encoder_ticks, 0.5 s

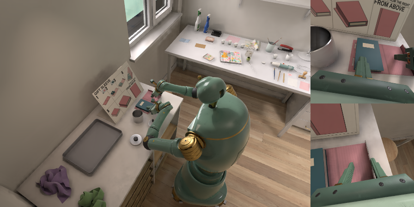R joints 59 18 -42 92 56 -116 -115, 651 -171 25, 53 -13 -84, 13 -97 23, 50. L joints 66 9 -76 99 36 -112 -66, 587 -12 35, 82 3 -57, 4 -100 1, 0. Torso joints 221. Base. Camera -30 720 1187, 39 -53 -76, -80 -59 0
2720,2255,1571,3089,2680,725,744,50,2801,2150,1182,3180,2460,776,1300,0,221,0,0,2048

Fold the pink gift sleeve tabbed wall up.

2725,2245,1572,3079,2689,730,742,50,2799,2152,1177,3164,2469,794,1293,0,220,0,0,2048
